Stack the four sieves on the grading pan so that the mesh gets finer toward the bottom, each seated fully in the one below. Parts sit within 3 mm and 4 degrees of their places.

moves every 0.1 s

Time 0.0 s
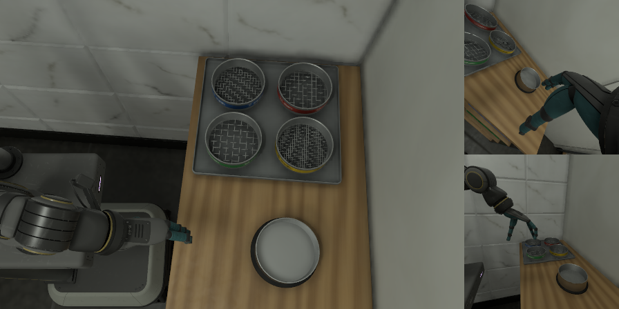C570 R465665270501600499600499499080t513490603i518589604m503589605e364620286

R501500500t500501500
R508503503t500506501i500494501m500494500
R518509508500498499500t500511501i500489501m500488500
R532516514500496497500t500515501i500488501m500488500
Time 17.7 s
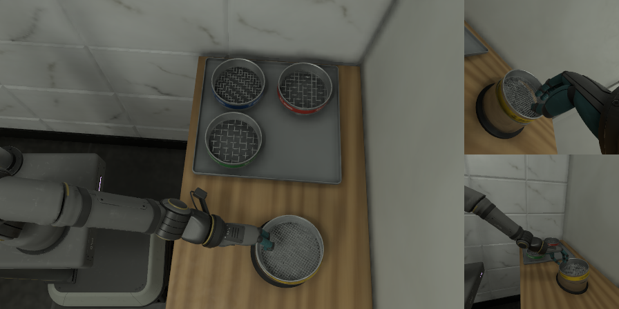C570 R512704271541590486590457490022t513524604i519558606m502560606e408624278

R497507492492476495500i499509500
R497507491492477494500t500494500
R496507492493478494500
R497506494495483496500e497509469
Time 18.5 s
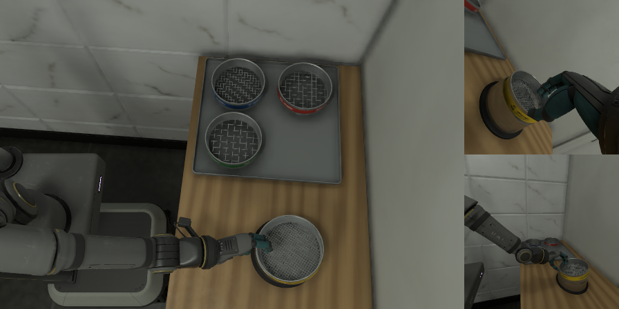C570 R511706268551586491585452522035t513516604i518563606m503563605e407627262

R500500499
hold
R501502498t500505500i500494500m500494500
R503507497500498499500t500511500i500488500m500489500
R505514496t500512500i500486500m500487500
R506522494500497499500t500511500i500493499
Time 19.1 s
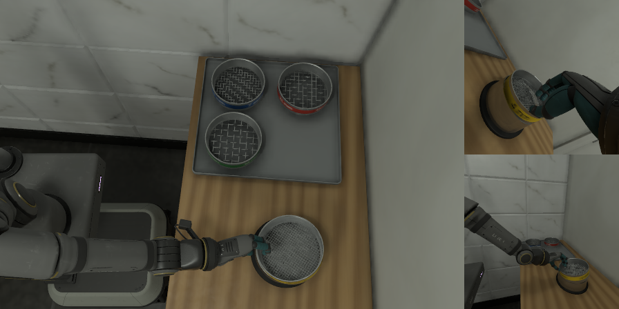C570 R512708268552585492584451523017t513524604i518554606m503554606e408629260

R506525494t500503500i500494499m500494499
R506524494499498500500t500504500
R505519495t500501499
R504513497t501507497i500495498m500497499
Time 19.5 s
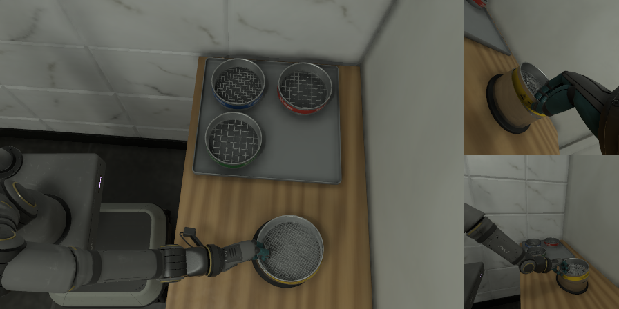C570 R513715266552585493584451525007t513528605i518548605m503549605e412633256

R502508498t501508497i500495498
Rt501508497i500495498m500497499
Rt501508498i500496499
R502501500
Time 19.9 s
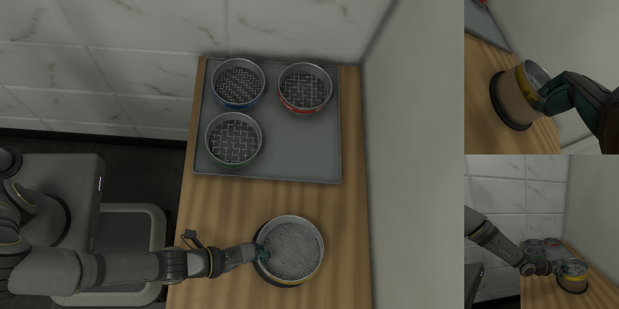C570 R513718265552585493584451526000t513533603i518544604m503546604e413635255

Rt501508498i499496499m500499500
Rt501509497i499495498m500498499
Rt501511496i499494498m500497499
Rt502512496
Rt502513495i500493497
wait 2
R503497500501500500500m501497499
R503493500
R503487500502502502500
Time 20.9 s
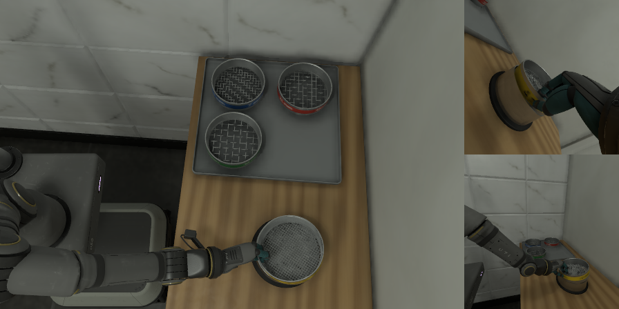C570 R513718265552585493584451525000t513533603i518543604m504545604e413634255

R502482502503504503500
R501480505505508505500
R500479508506512505500
R499481511506516505500
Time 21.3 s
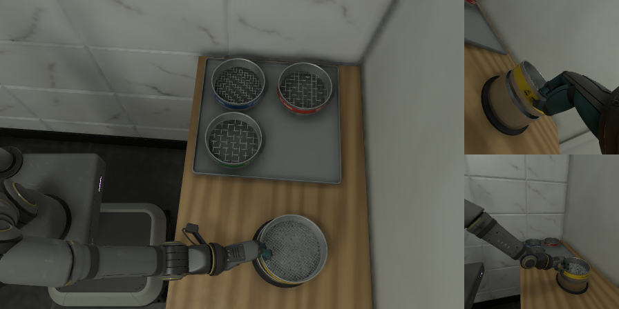C570 R514712266547588493587454517000t513534603i518544604m504546605e411630259

R499482513506519505500
R499484514507520505500t502511496i499491496m500495497
R500486514507521504500
R500489513507521504500
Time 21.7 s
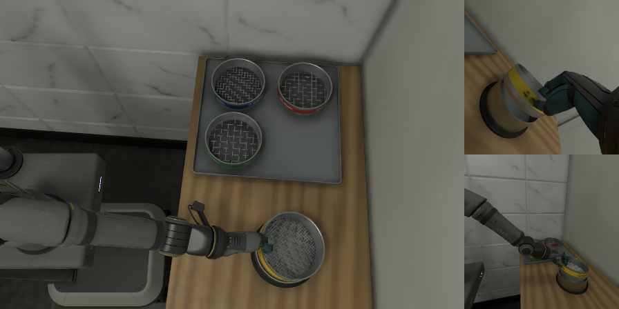C570 R513707270540591491591459495000t512534603i517544604m504547605e410625273

R501492513506520503500
R501495511504517502500
R501498508503513501500
R500499504
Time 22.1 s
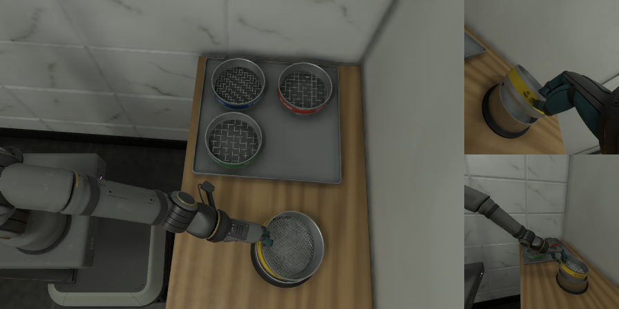C570 R514705274536593489589463474000t512534603i517544604m504547605e410624283

R500500502501504500500
hold
R500499500
hold
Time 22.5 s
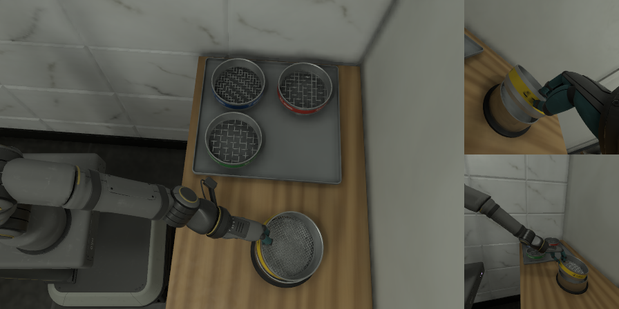C570 R514705275535593488588463471000t512534603i517544604m504546605e411625284

hold
R499499498498500496500
R497498498496501492500
R496498498495501488500
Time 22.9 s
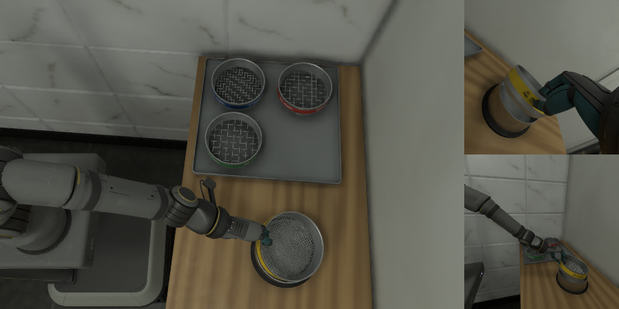C570 R513705274537592486587460471000t512534603i517544604m504547605e410625284

R496498499495500487500
R497499499496499490500
hold
R499499499499500498500t504511496m500494496
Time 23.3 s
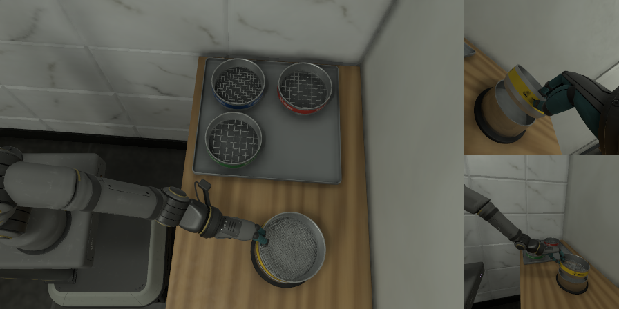C570 R512705274548586482582449474000t512534603i517544604m504546605e411625283

hold
hold
hold
hold
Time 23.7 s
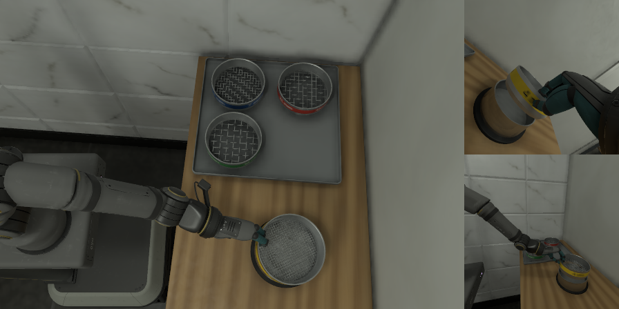C570 R512705274548586482582449474000t513534603i517545604m504546605e410625283

hold
hold
hold
hold
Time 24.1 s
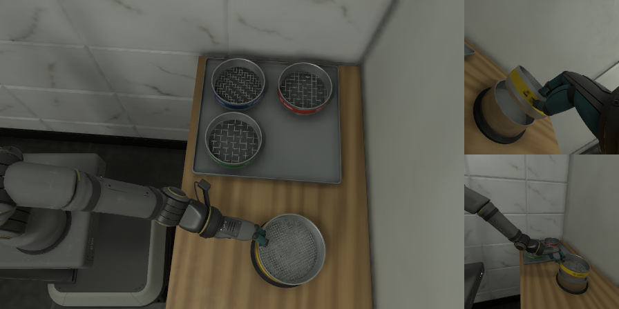C570 R512705274548586482582449474000t513534603i517545604m504546605e410625283

R501502503
R502506505
R503509505
R502511503
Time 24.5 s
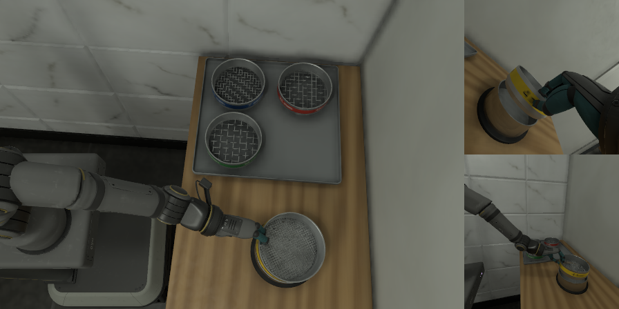C570 R513706275548586482582449474000t513534603i517545604m504546604e412625283

R502515500
R502519498
R502520498
R501519499
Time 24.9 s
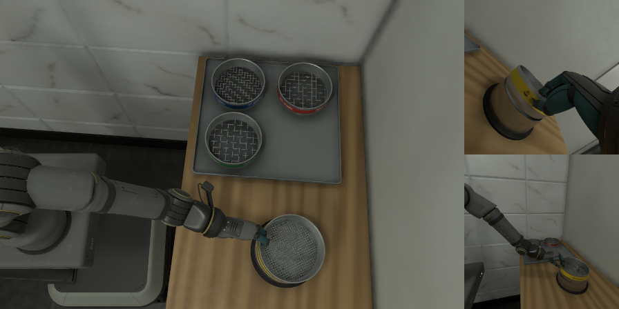C570 R514713275548586482582449474000t513534603i517544604m504546604e416628283

R499515500
R499511500
R498508500
R498506500
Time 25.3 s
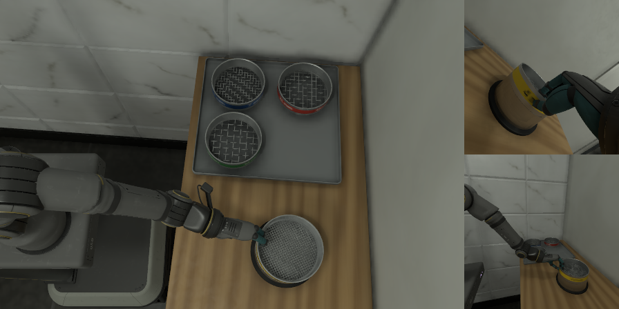C570 R513716275548586482582448474000t513534603i517544604m504546604e418629283

hold
R499505500t503509496i500490495
hold
Rt502507498m500493497
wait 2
R500505501t501504499i499495498m500497499
Rt500500499i500499500m500500499
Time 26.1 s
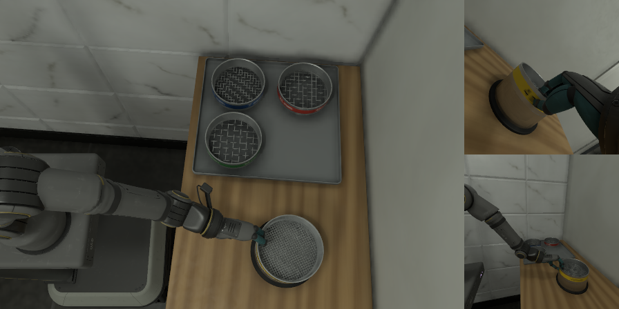C570 R513716275548586482581448474000t513535603i518545604m504547605e419629283

Rt500499500i500501500m500501500
Rt500498500i500501500m500501500
R500502500m500501500
hold
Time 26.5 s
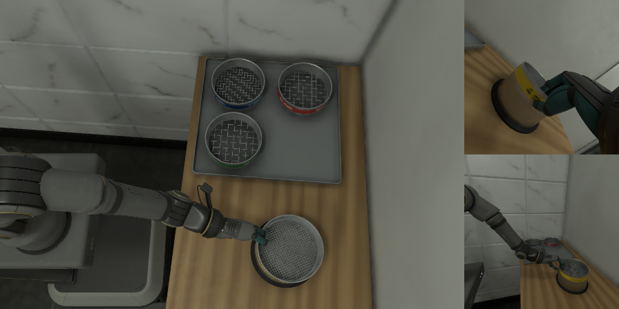C570 R513718276548586482582449474002t513533602i518548605m504549605e419630283

Ri500499499
hold
R500493499t501494500i500505499m500505500
R500480500t500483501i500514500m500512500
R497467510500499500500t500482502i500517501m500513501
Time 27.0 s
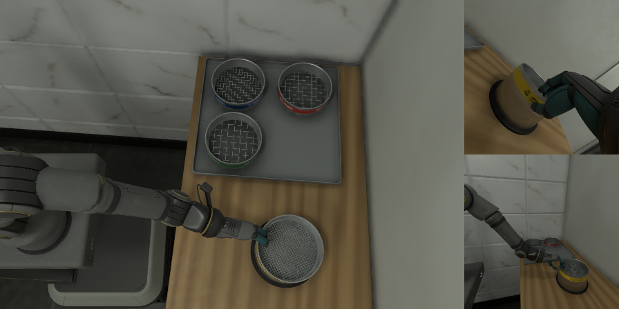C570 R513714276548586482582449474019t513525603i518556604m504556605e418629283

R492459527500496501500t499488501i500511501
R487462545501493502500t499494501i499504501
R486473558501491503500m500502500
R485484565501489503500
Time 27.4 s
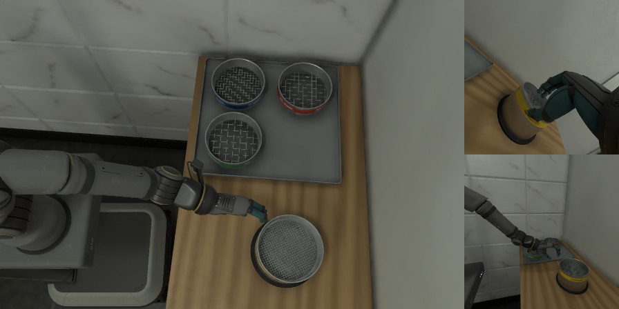C570 R509703290547587486584451479035t512515604i518563605m504563606e408623286

R483492568501488504500
R481496571501486504500
R479500572501486504500
R479503573501485504500
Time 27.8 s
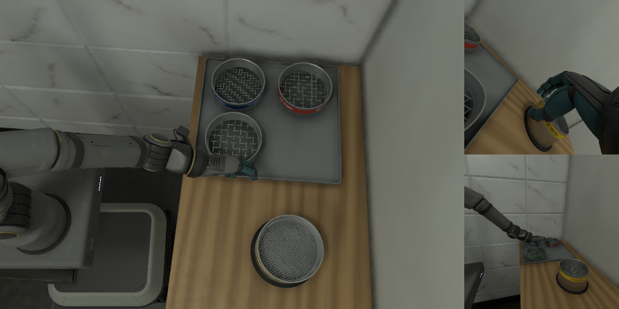C570 R503702313545589494589454492035t512515604i518563605m504563606e404622290

R481505573501485504500
R482506572501484505500
R483506571501484505500
R483506570500485505500
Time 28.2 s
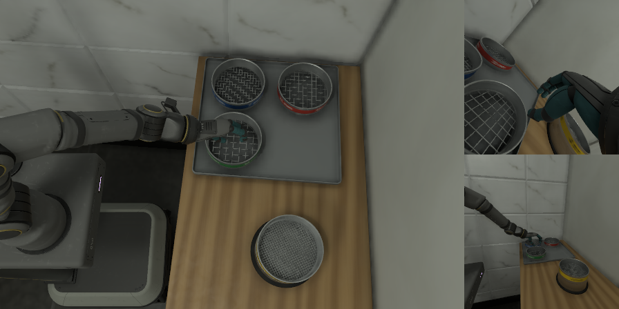C570 R497704337541591502591459507035t512515604i518563605m504563606e405623294

R482507571500485504500
R482508572500486504500
R483510573500486504500e519514519
R484512571500487504500
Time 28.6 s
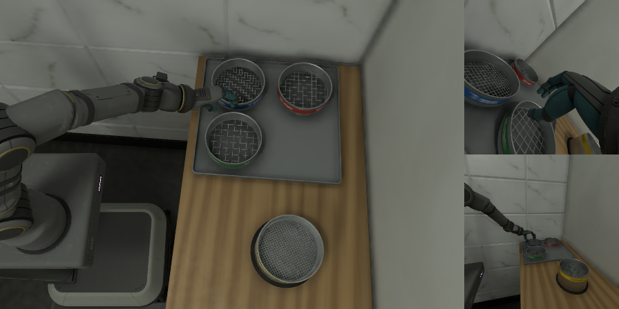C570 R491707361536593507590463522035t512515604i518563605m504563606e409626300

R484515566500488503500
R485517555500490502500
R487519540501493501500
R491517524501496501500
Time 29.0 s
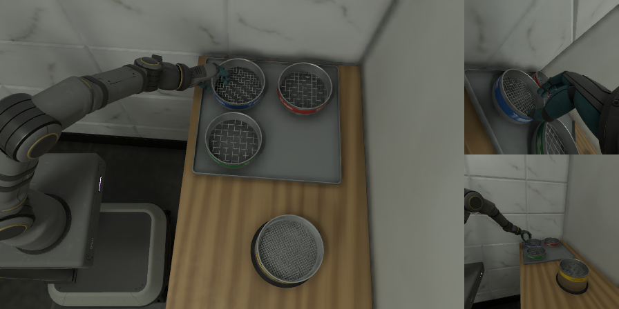C570 R486713379533594510589466531035t512515604i518563605m504563606e416632307

R495511511
hold
hold
hold
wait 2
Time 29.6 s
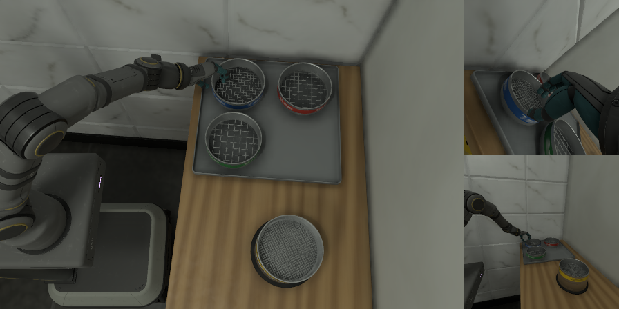C570 R486715381532594511588466532035t512515604i518563605m504563606e417634309

hold
R501498498
hold
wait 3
R499507499t500506500i500494500m500494500
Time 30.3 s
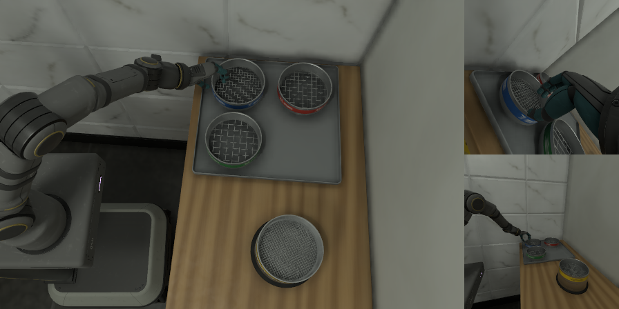C570 R486715380532594511588466532035t512515604i518563605m504563606e417634309

R498514499t500512500i500488500m500488500
R498523498t500512500i500487500m500487500
R498526498t500511500i500493500
R498526498t500503500i500494500m500494500
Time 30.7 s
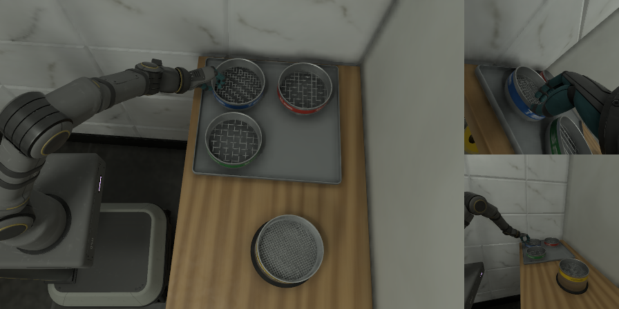C570 R485721380532594511588466532012t512527605i518551606m504551606e419636310

R499522498t500504500
R500516498t500502499i500496499m500498499
R500511498t501508498i500494498m500497499
R500506499t500501500i500498500m500499500
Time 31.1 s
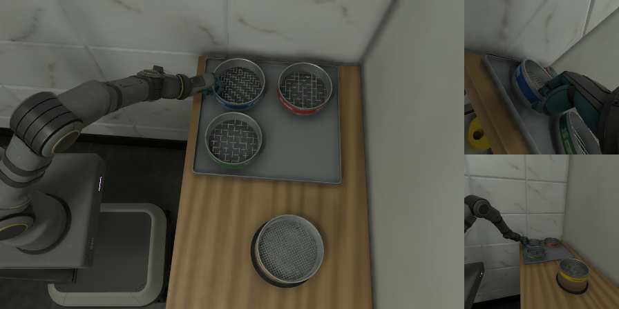C570 R485727380532594511588466532004t513530604i518546605m504548605e421639312

Ri500502500
Rt500499501m500501500
Ri500502500
hold
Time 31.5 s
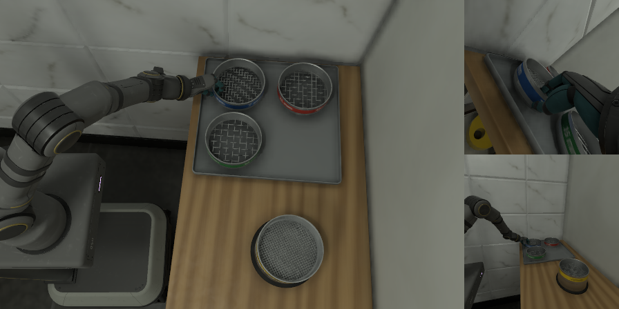C570 R485728380532594511588466532005t513530605i518548605m504548605e421639312

Rt500501500
Ri500496500m500495500
Ri500495500
Ri500495500
Rt500505498i500498499m500500499
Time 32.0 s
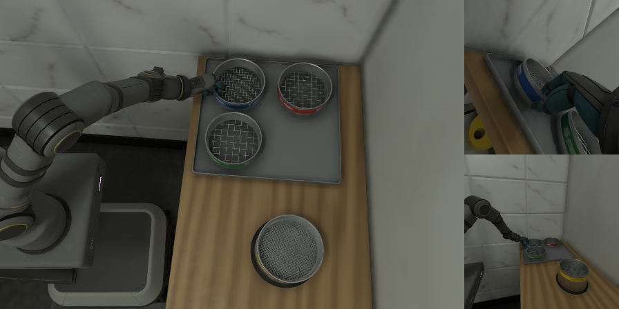C570 R485728380532594511588466532001t513530605i518544606m504544606e421639312

Rt501512496i500496497m500498498
Rt502518493i499492495m500496497
R501499499t502518493i499491495m500495497
Rt502516494
hold
Rm500494497
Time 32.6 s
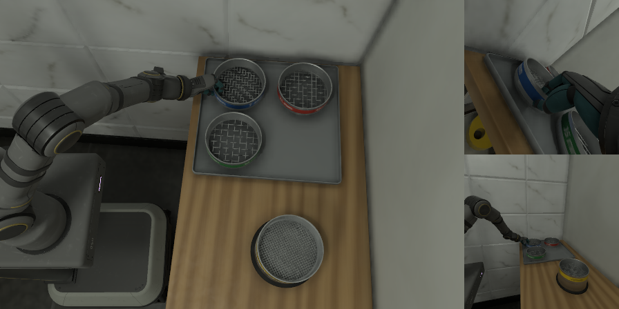C570 R485728380532594511588466532000t513534604i517544604m503545605e422639312

hold
hold
R500489499
R500476499
R500458498
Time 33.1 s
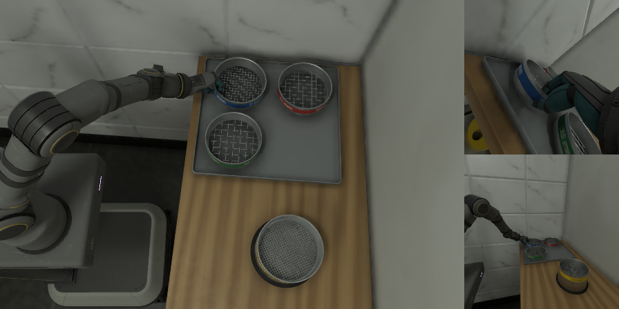C570 R485724380532594511589466532000t513534604i517545604m503545605e420638311

R502445495500501499500
R511441484500504499500
R521445470500508499500
R530457455500513500500
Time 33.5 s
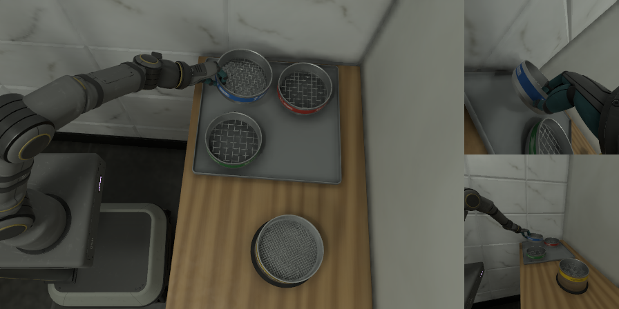C570 R489706374533594510590466527000t513534604i517545604m503545605e414630306

R533468446500516500500
R535478441500519500500
R536484438500521500500
R535487435500522499500
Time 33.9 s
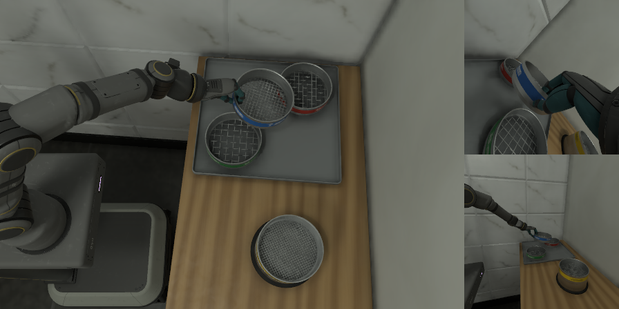C570 R500699355534594503594466508000t513534604i517545604m503545605e411627300

R532488434500523499500
R529486432500523499500
R527486431500524499500
R523488430500524499500
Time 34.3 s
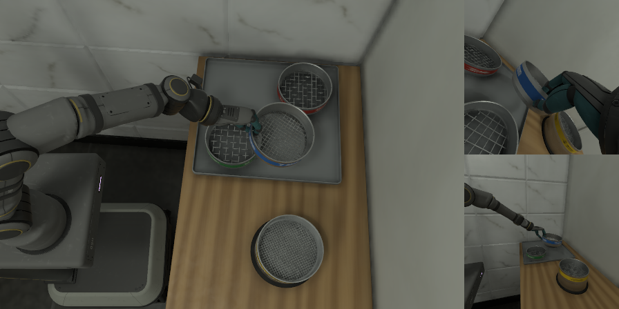C570 R509695333534594494592466483000t513534604i517545604m503545605e411626297

R519491429499524499500t501514494m501493496
R515492429499524499500
R513492427499523499500
R511494427499522499500
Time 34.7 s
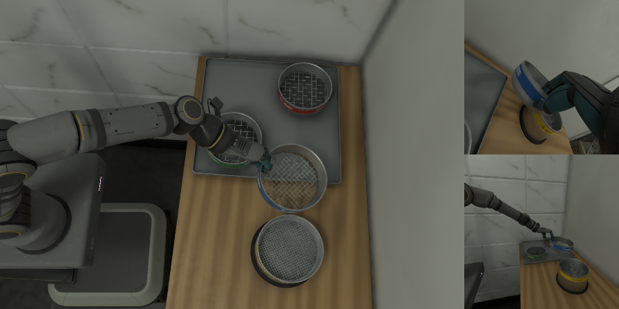C570 R514693310531594485585465460000t512534604i517545604m503545605e412626293

R510497427499521499500
R508500431499519499500
R506503436499516499500
R503508449499512499500
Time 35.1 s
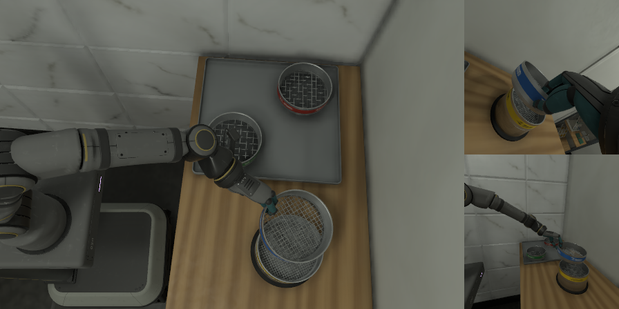C570 R517693288528593478574464444000t512534604i517545604m504545605e414626290

R501513463500508499500
R499512479
hold
R499501497499500499500
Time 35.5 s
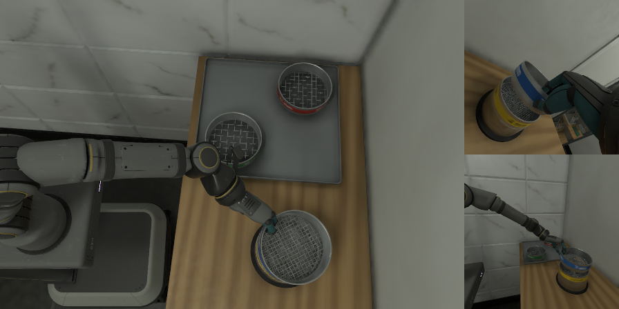C570 R517697281527593477571464440000t512534604i517545604m504545605e415627289

hold
hold
hold
R502503501
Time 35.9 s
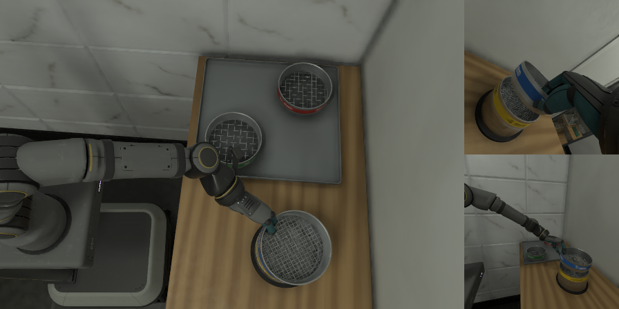C570 R517697281528593476571463440000t512534604i517545604m504545605e415627289

R502506503
R502510503
R500511501
R500514499
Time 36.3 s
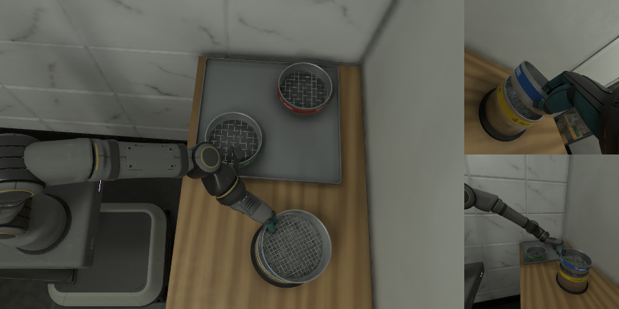C570 R517699282528593476571463440000t512534604i517545604m504545605e417628289

R501516498
R502518499
R502517499
R501513500
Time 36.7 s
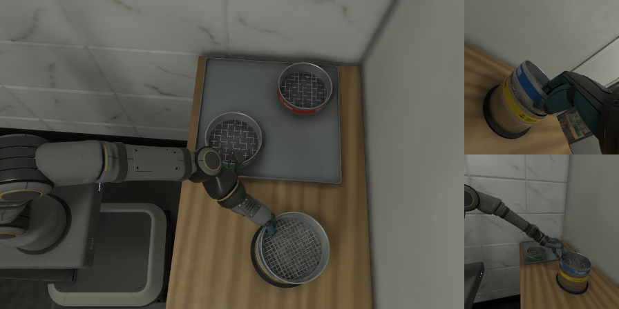C570 R517706281528593476571463440000t512534604i517544604m504545605e419630290

R499510500
R499507501
R498505502t502515494i500492497m500493496
hold
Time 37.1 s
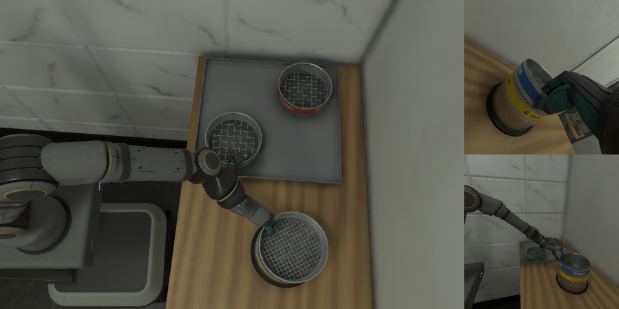C570 R517708282528593476571463440000t512534604i518544604m503545605e420631290

R499502501
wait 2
R500501499t502511496i499493497m501494497
Rt500504499i500498499m500498499
R500502499t500499500i500501500m500501500
Rt500499500i500501500m500501500
Rt500498500i500502500m500502500
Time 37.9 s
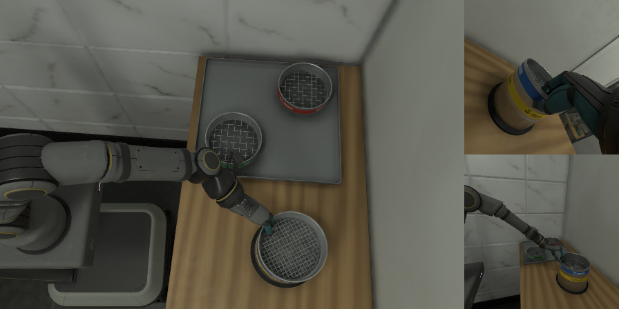C570 R517709282528593476571463440001t512533604i518546605m502546605e420631290

Rt500498500i500502500m500502500
Rt500497500i500503500m500503500
hold
Ri500502500m500503500
R500499500t501499500i500502500
R499500500t501499500m501502500
